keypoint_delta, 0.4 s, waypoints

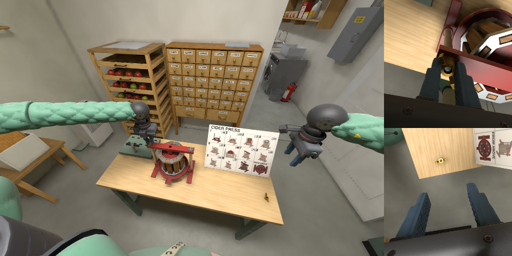R 412 450 314, 0 100 0, 17 0 99, 50. L -240 542 487, 0 100 0, 100 0 -7, 18. Camera 802, 0 67 74, 100 0 0

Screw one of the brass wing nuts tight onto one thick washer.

R500500498500501503500499503 L501500501526499496472499503
